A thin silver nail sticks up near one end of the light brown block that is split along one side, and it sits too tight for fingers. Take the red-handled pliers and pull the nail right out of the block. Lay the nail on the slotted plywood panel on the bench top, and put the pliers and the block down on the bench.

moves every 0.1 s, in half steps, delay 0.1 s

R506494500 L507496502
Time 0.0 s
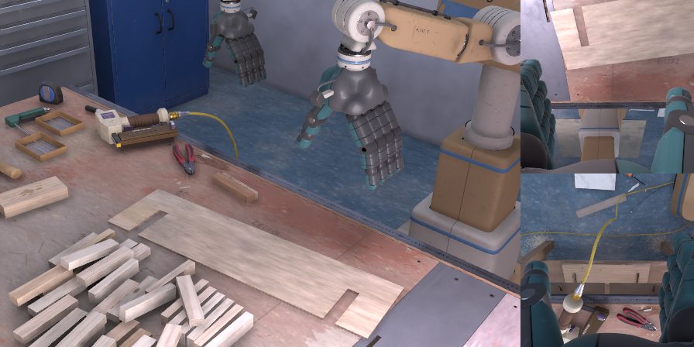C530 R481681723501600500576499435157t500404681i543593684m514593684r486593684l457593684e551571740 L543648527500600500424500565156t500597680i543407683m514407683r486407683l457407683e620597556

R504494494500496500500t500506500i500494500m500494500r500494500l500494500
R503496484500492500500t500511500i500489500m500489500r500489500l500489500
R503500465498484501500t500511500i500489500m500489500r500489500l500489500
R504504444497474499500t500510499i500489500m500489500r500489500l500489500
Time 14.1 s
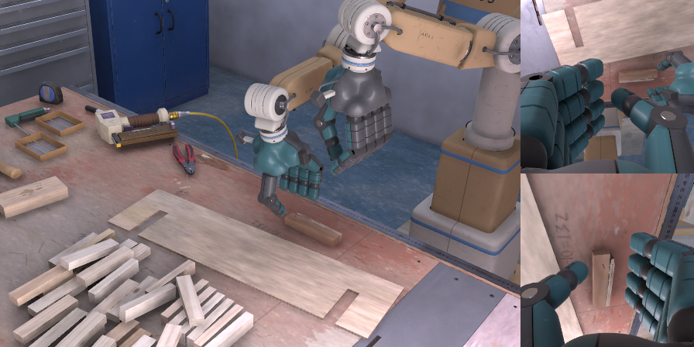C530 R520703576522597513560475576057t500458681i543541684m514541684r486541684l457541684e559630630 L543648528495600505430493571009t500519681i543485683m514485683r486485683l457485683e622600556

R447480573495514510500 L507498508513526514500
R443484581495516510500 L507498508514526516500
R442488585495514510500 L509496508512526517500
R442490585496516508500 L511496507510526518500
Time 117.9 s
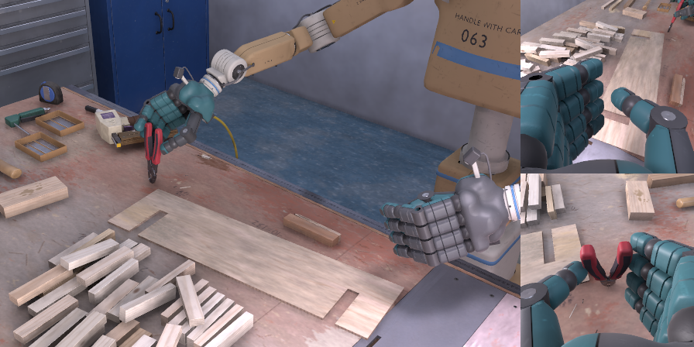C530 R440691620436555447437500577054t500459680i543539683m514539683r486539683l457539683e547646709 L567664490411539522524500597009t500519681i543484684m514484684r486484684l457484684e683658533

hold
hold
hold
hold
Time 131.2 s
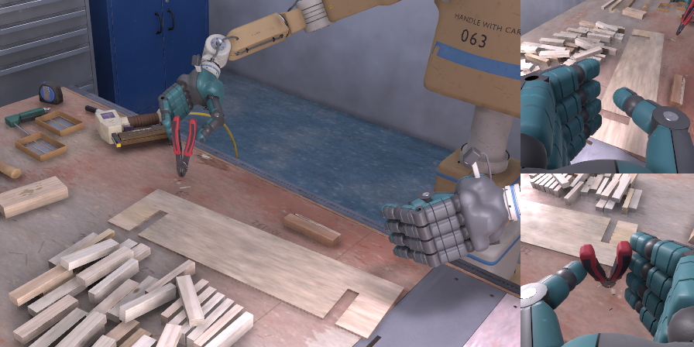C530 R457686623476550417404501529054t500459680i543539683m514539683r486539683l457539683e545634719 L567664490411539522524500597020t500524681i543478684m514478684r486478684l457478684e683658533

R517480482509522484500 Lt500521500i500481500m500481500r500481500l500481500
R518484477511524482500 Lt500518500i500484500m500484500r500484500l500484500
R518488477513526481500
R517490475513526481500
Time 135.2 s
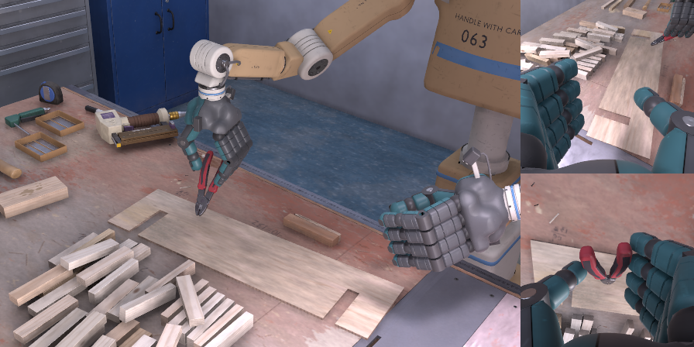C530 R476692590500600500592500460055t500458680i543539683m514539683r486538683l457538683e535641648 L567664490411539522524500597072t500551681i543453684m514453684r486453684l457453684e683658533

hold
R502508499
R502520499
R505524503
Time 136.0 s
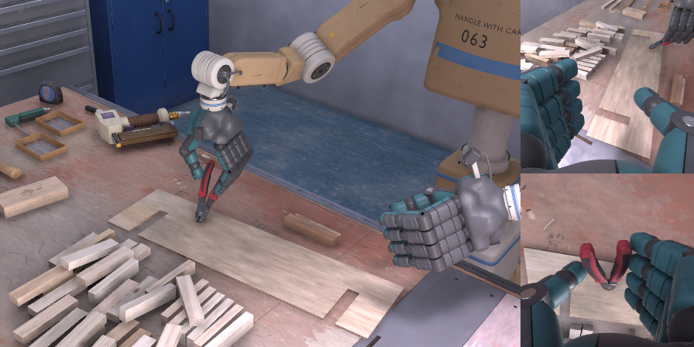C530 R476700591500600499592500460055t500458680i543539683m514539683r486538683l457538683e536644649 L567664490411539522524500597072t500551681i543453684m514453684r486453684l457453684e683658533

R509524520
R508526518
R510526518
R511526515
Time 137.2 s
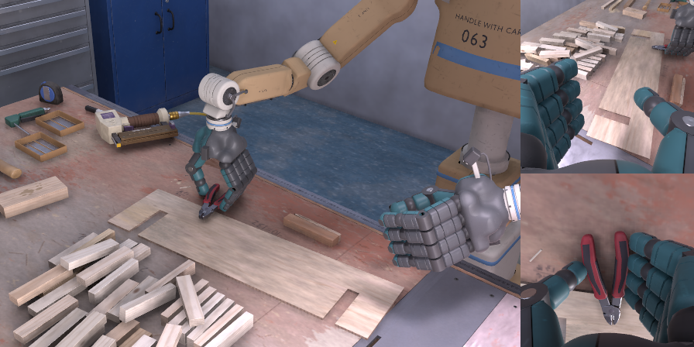C530 R479715598499600499592501460054t500458680i543538683m514538683r486538683l457538683e541651655 L567664490411539522524500597072t500551681i543453684m514453684r486453684l457453684e683658533

hold
Rt500517497i500493499m500491498r500493499l500494499
Rt500506499i500498500m500497499r500498500l500498500
Rt500499500i500501500m500501500r500501500l500501500
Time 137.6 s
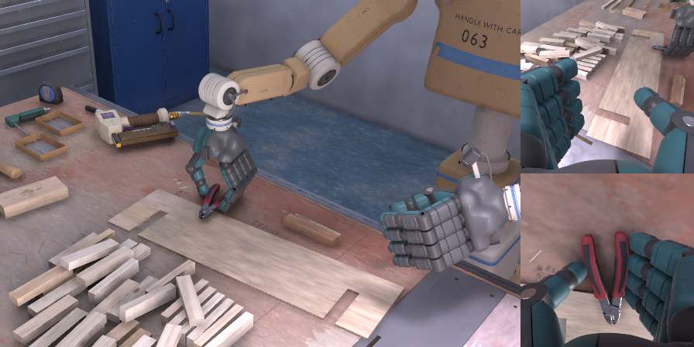C530 R479715598499600499592501460054t500458680i543538683m514538683r486538683l457538683e541651655 L567664490411539522524500597072t500551681i543453684m514453684r486453684l457453684e683658533

R503496501t500499500i500501500m500501500r500501500l500501500
Rt500499500i500502500m500502500r500502500l500502500
Rt500498500i500502500m500502500r500502500l500502500
Rt500495500i500505500m500506500r500505500l500505500
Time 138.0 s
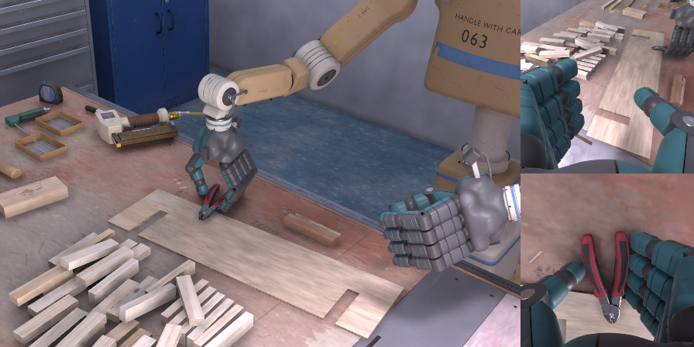C530 R479715598499600500591500460059t500455681i543540683m514540683r486540683l457540683e541651655 L567664490411539522524500597072t500551681i543453684m514453684r486453684l457453684e683658533

Rt500495499m500507500
Rt500495499i500504500m500505500r500504500l500504500
Rt500498500
Rm500501500
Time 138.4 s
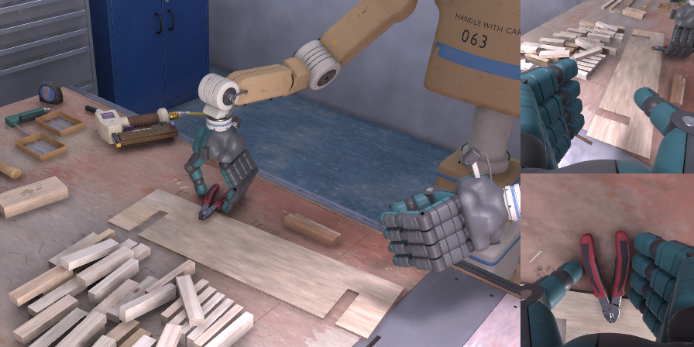C530 R479715598499600500592501460068t500451680i543545683m514545683r486545683l457545683e541651655 L567664490411539522524500597072t500551681i543453684m514453684r486453684l457453684e683658533

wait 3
R504494501
R504482501
R505472503
R515468508500498500500
R526474514500494500500
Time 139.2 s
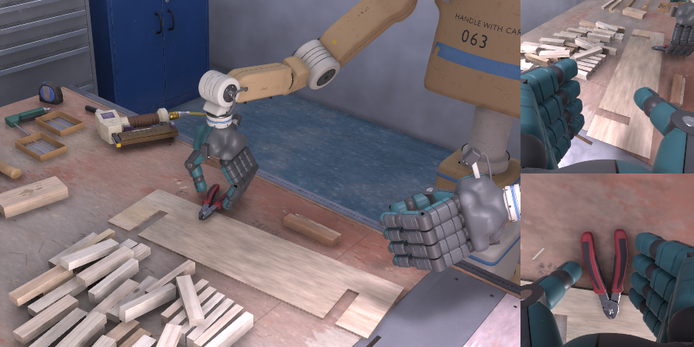C530 R479712598499600500592501460069t500451680i543545683m514545683r486545683l457545683e541651656 L567664490411539522524500597072t500551681i543453684m514453684r486453684l457453684e683658533

R534482520500492500500
R539490523500492500500
R536494519499494498500
R530494515499496498500
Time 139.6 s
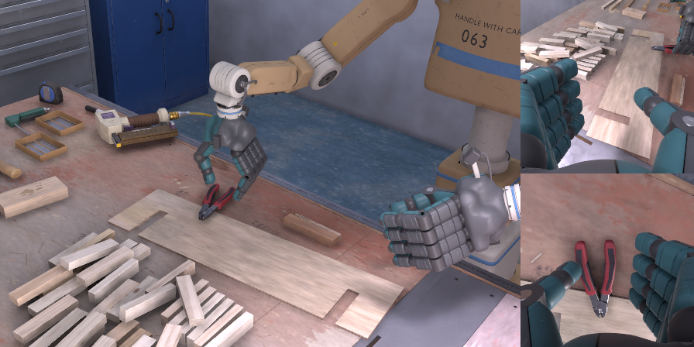C530 R486709602499600500594501465069t500451680i543545683m514545683r486545683l457545683e543654663 L567664490411539522524500597072t500551681i543453684m514453684r486453684l457453684e683658533

R518496509
hold
hold
hold
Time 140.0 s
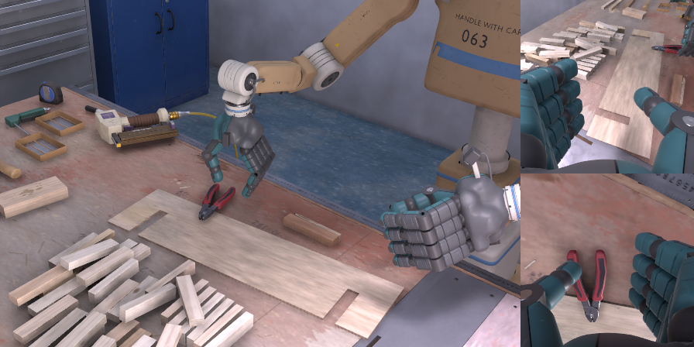C530 R489709604499600499594501466069t500451680i543545683m514545683r486545683l457545683e545656666 L567664490411539522524500597072t500551681i543453684m514453684r486453684l457453684e683658533

hold
hold
Rt500506500i500495501m500495501r500495501l500495501
Rt500511500i500489501m500489501r500489501l500489501
Rt500512500i500489501m500489501r500489501l500489501
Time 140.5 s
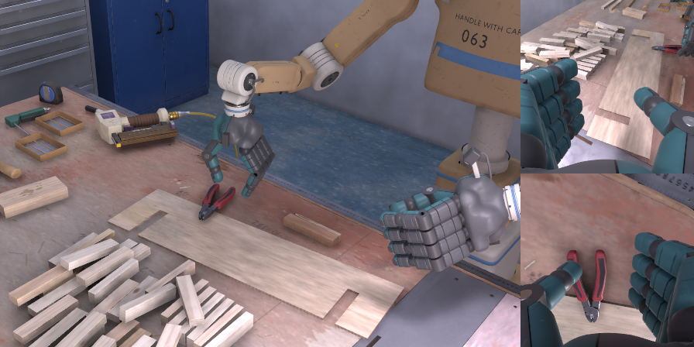C530 R489709604499600499594500466065t500452681i543543683m514543683r486543683l457543683e544656666 L567664490411539522524500597072t500551681i543453684m514453684r486453684l457453684e683658533

Rt500512500i500489500m500489500r500489500l500489500
Rt500505500i500494500m500494500r500494500l500494500
Rt500506500i500496500m500496500r500496500l500496500
Rt500503499
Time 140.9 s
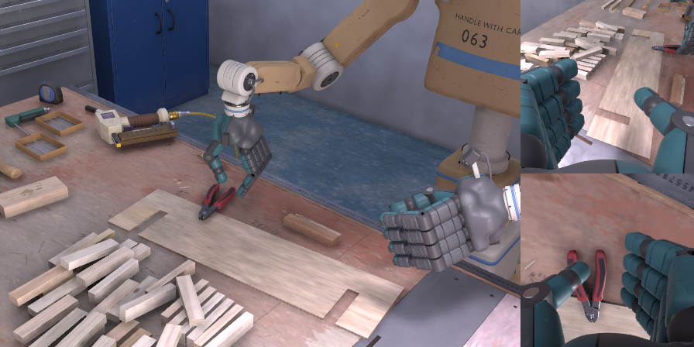C530 R489709604499600499594500466043t500463681i543531684m514531684r486531684l457531684e545656666 L567664490411539522524500597072t500551681i543453684m514453684r486453684l457453684e683658533

Rt500508498i500497499m500497499r500497499l500497499
R501502502t500501500i500499500m500499500r500499500l500499500
R497512505t500502500
R499518504
R501518504
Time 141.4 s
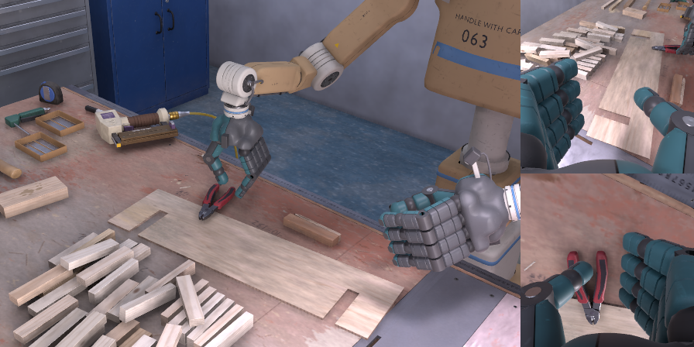C530 R489710605500600499594500466038t500466680i543530684m514530684r486530684l457530684e545656666 L567664490411539522524500597072t500551681i543453684m514453684r486453684l457453684e683658533

R504514501
R506508498501502502500
R506502494501506502500
R509498489500512500500
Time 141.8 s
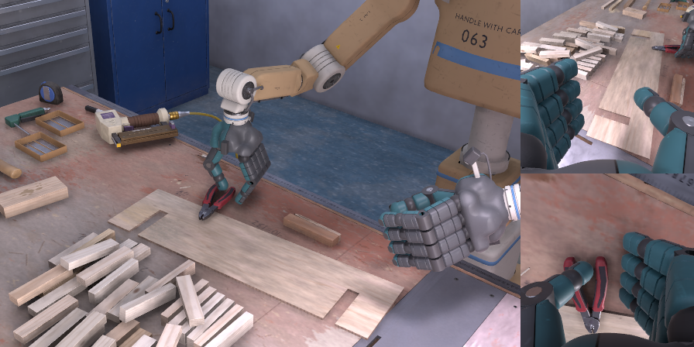C530 R489714605499600500594500466037t500467680i543530684m514530684r486530684l457530684e546657666 L567664490411539522524500597072t500551681i543453684m514453684r486453684l457453684e683658533

R512496485500514500500
R516496484500516500500
R516496484500518500500
R514496485500518500500
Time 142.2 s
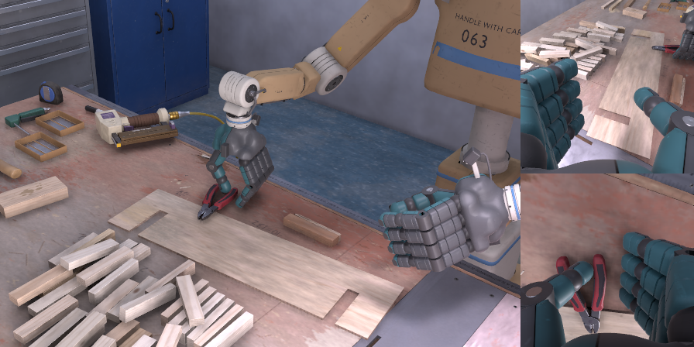C530 R491715602499600500590500456037t500467680i543530684m514530684r486530684l457530684e547658663 L567664490411539522524500597072t500551681i543453684m514453684r486453684l457453684e683658533

R514496485500516500500
R514496487500514500500
R510496492500510500500
hold
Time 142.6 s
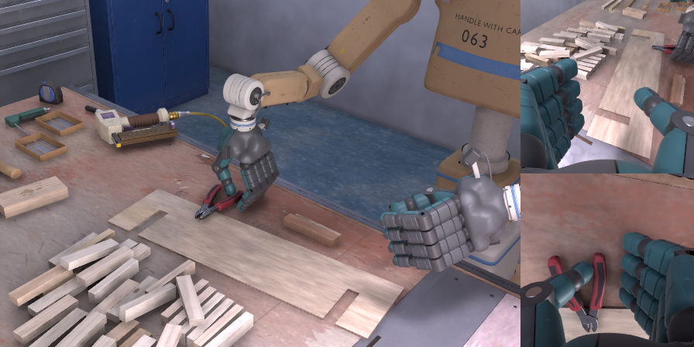C530 R493715598499600500584500445037t500467680i543530684m514530684r486530684l457530684e549659660 L567664490411539522524500597072t500551681i543453684m514453684r486453684l457453684e683658533

hold
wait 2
R502498499
hold
hold
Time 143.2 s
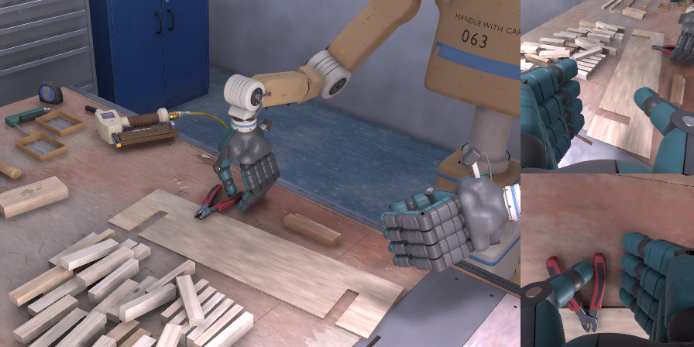C530 R494715598500600500583500444037t500467680i543530684m514530684r486530684l457530684e549659660 L567664490411539522524500597072t500551681i543453684m514453684r486453684l457453684e683658533

hold
R497496499498504501500t500505501i500494500m500494500r500494500l500494500
R492496496498508501500t500511501i500488500m500488500r500488500l500488500
R490496495500508500500t500512500i500487500m500487500r500487500l500487500
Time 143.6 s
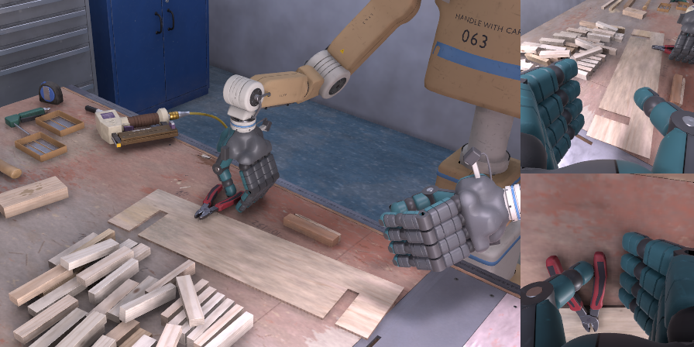C530 R493715597499600499581500442034t500468680i543528684m514528684r486528684l457528684e549659660 L567664490411539522524500597072t500551681i543453684m514453684r486453684l457453684e683658533

R492494494500506500500t500513500i500488500m500488500r500488500l500488500
R497494497500504500500t500506500i500494500m500494500r500494500l500494500
Rt500501500i500499500m500499500r500499500l500499500
Rt500508496i500497498m500497498r500497498l500497498
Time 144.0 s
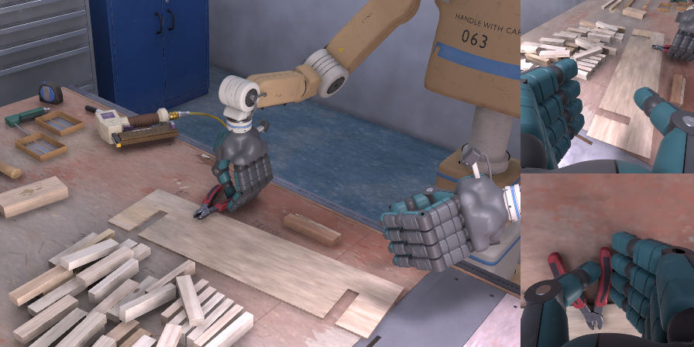C530 R491715596500600500579500439014t500477681i543516684m514516684r486516684l457516684e547658658 L567664490411539522524500597072t500551681i543453684m514453684r486453684l457453684e683658533

Rt500516493i500494497m500494497r500494497l500494497
Rt500519492i500492497m500492497r500492497l500492497
Rt500519492i500492497m500492497r500492497l500492497
Rt500520491i500491496m500491496r500491496
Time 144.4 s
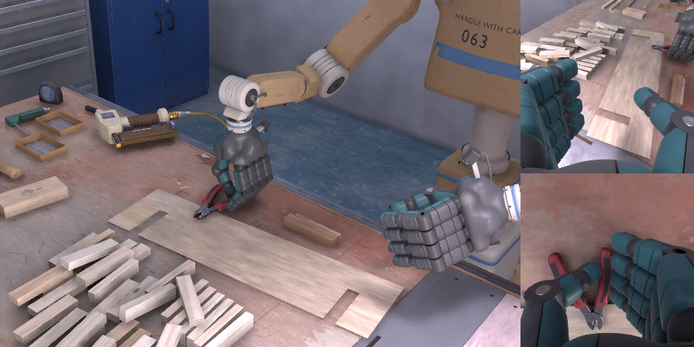C530 R491715596500600500579500439012t500479680i543516683m514516683r486516683l457516683e547658658 L567664490411539522524500597072t500551681i543453684m514453684r486453684l457453684e683658533

Rl500491497
Rt500520491
Rt500521491l500491497
hold
R504494507
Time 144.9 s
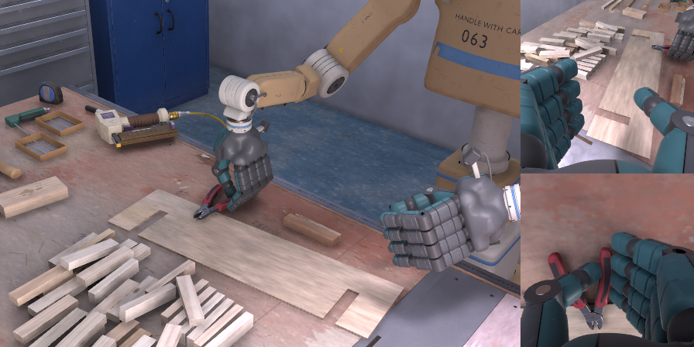C530 R491715596500600500579500439011t500479680i543516683m514516683r486516683l457516683e547658658 L567664490411539522524500597072t500551681i543453684m514453684r486453684l457453684e683658533

R508492512
R511490515
R515492518
R517492518
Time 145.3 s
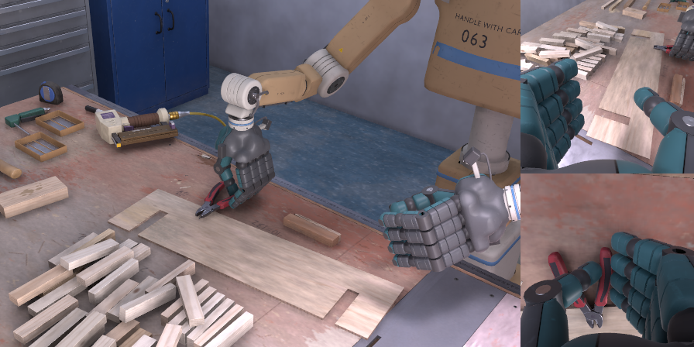C530 R492714599500600499579500439011t500479680i543516683m514516683r486516683l457515683e548658660 L567664490411539522524500597072t500551681i543453684m514453684r486453684l457453684e683658533

R517492520
R517494520
R518496521
R517496524
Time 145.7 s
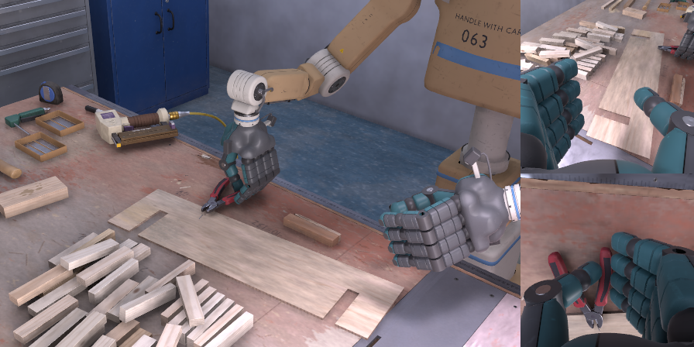C530 R496714603500600499579500439011t500479680i543516683m514516683r486516683l457515683e549660665 L567664490411539522524500597072t500551681i543453684m514453684r486453684l457453684e683658533

R517496524
R518498523
R518498521499500503500
R514500516497500503500
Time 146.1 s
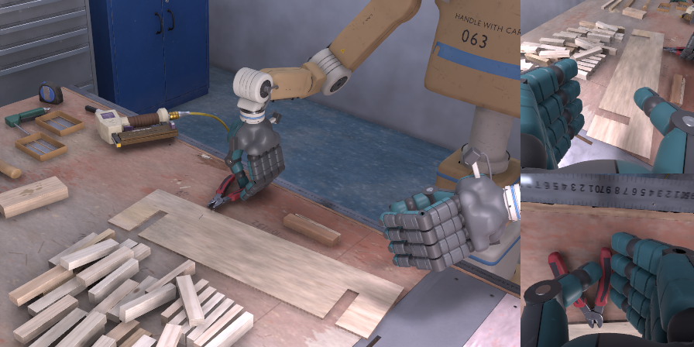C530 R499714608500600499579500439011t500479680i543516683m514516683r486516683l457515683e551662671 L567664490411539522524500597072t500551681i543453684m514453684r486453684l457453684e683658533

R513502513497500503500
hold
hold
hold
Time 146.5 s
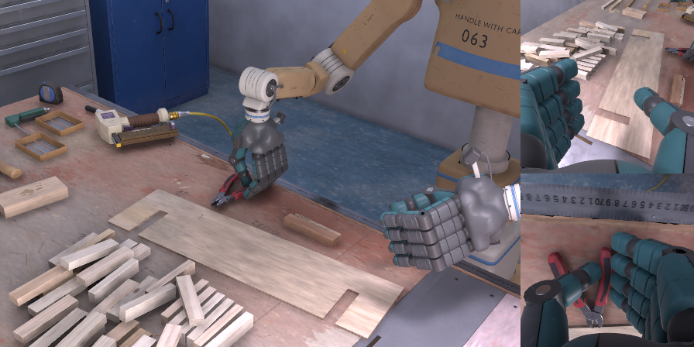C530 R501715610498600498579500439011t500479680i543516683m514516683r486516683l457515683e553663676 L567664490411539522524500597072t500551681i543453684m514453684r486453684l457453684e683658533

hold
R503496501t500516494i500493498m500493498r500493498l500493498
Rt500505498i500498499m500498499r500498499l500498499
Rt500499500i500501500m500501500r500501500l500501500
Rt500499500i500501500m500501500r500501500l500501500
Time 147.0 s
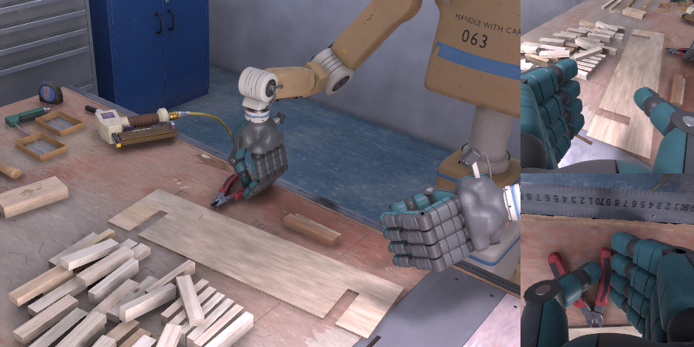C530 R501715610498600498579500439012t500479680i543516683m514516683r486516683l457516683e553663676 L567664490411539522524500597072t500551681i543453684m514453684r486453684l457453684e683658533

Rt500498500i500502500m500502500r500502500l500502500
Rt500498500i500503500m500503500r500503500l500503500
Rt500494500i500508500m500508500r500508500l500507500
Rt500489500i500512500m500512500r500512500l500511500
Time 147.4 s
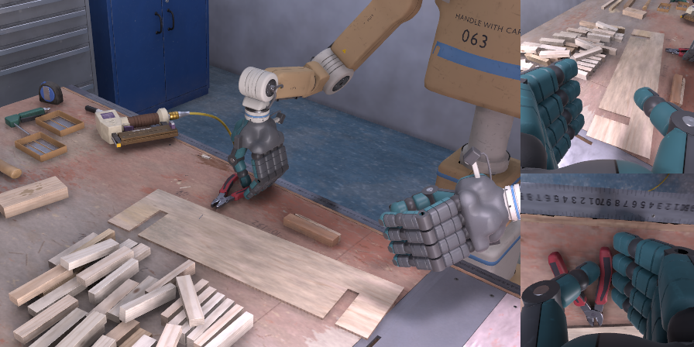C530 R501715610498600498579500439017t500476680i543518683m514518683r486518683l457518683e553663676 L567664490411539522524500597072t500551681i543453684m514453684r486453684l457453684e683658533

Rt500491500i500514500m500510500r500510500
Rt500495500i500512500l500506500
Ri500509499
hold
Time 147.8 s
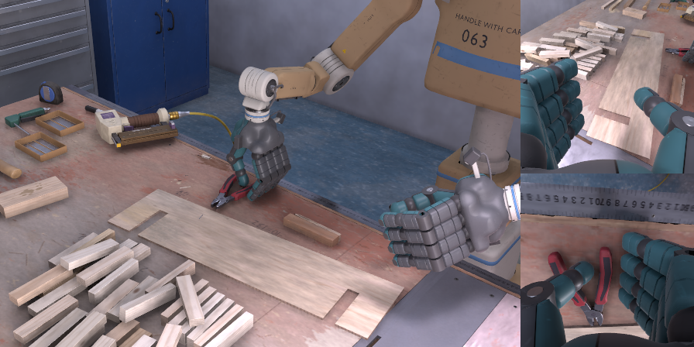C530 R501715610498600498579500439036t500468680i543530683m514530683r486530683l457530683e553663676 L567664490411539522524500597072t500551681i543453684m514453684r486453684l457453684e683658533

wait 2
R503494501i500505500
R503482501
R503466501i500501500
R504456501i500499500
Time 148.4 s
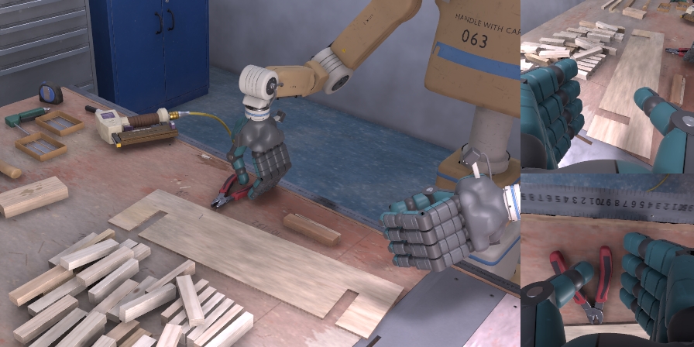C530 R501713610498600498579500439037t500468680i543531683m514531683r486531683l457531683e553663676 L567664490411539522524500597072t500551681i543453684m514453684r486453684l457453684e683658533

R505454503496500501500
R506444511490500508500
R506434519484502514500
R507422527478500516500
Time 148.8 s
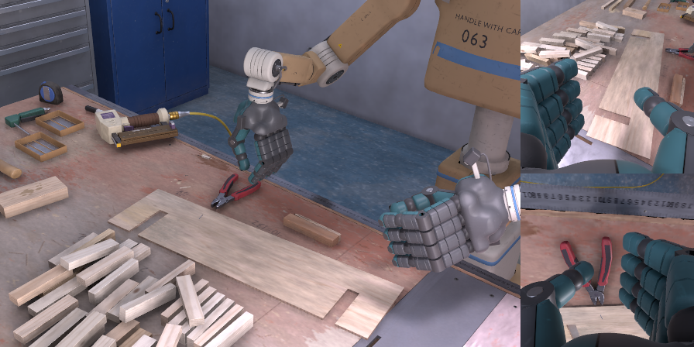C530 R501702611493599492579501438036t500468680i543530683m514530683r486530683l457530683e550660681 L567664490411539522524499597072t500551681i543453684m514453684r486453684l457453684e683658533

R506416532476500517500
R506416532477500518500
R507422527478500516500
R506440519481498513500
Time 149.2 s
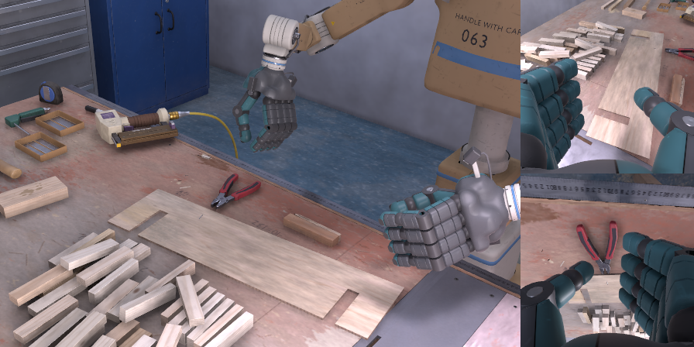C530 R502685618479595476578501438036t500468680i543529683m514529683r486529683l457529683e545647705 L567664491411539522524500597072t500551681i543453684m514453684r486453684l457453684e683658533

R504460513488498508500
R503478508492500503500
hold
R503496501
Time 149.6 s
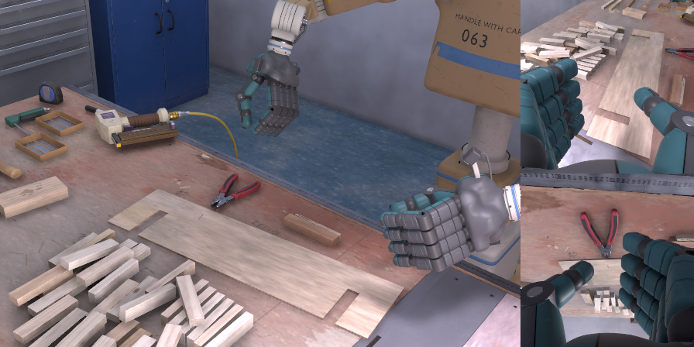C530 R502678620475591468579500438036t500468680i543529683m514529683r486529683l457529683e543630719 L567664490411539522524500597072t500551681i543453684m514453684r486453684l457453684e683658533

hold
hold
hold
hold
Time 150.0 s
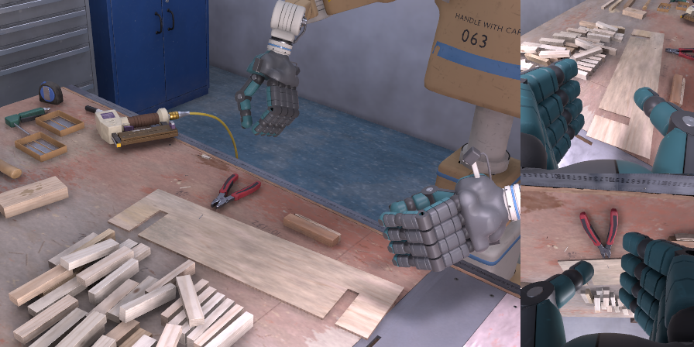C530 R502678620475591468579500438036t500468680i543529683m514529683r486529683l457529683e543629720 L567664490411539522524500597072t500551681i543453684m514453684r486453684l457453684e683658533

hold
hold
hold
hold
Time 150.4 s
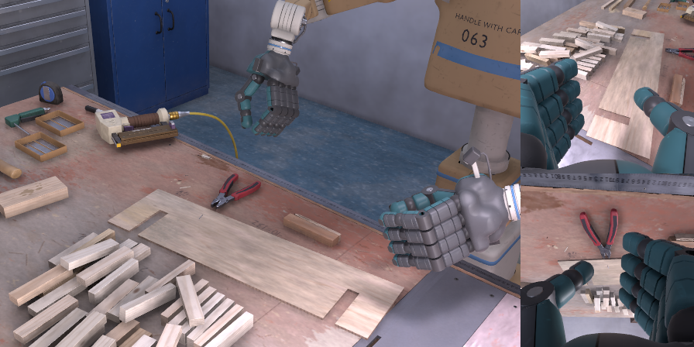C530 R502678620475591468579500438036t500468680i543529683m514529683r486529683l457529683e543629720 L567664490411539522524500597072t500551681i543453684m514453684r486453684l457453684e683658533

done
